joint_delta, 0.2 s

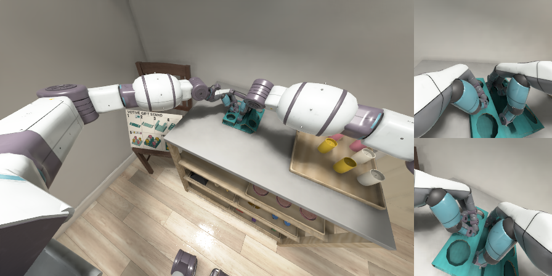R joints 107 26 -94 97 -137 69 -90, 799 61 863, 1 17 -99, 100 -10 -1, 52, tips 23 9 154, 22 109 154, 8 55 93. L joints 92 51 -80 96 77 -28 51, 805 101 874, -6 -67 -74, -99 10 -1, 0, tips 23 -49 153, 25 -66 154, 9 -54 91. Torso joints 430. Base. Head 22 52. Camera 207 28 1376, 57 23 -79, 38 -93 0

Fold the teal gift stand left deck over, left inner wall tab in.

R498500501498499497502505t502496500i500500500m501500500 L496496497496499501500500t499499500i500498501m500500500 B500500500 E499500
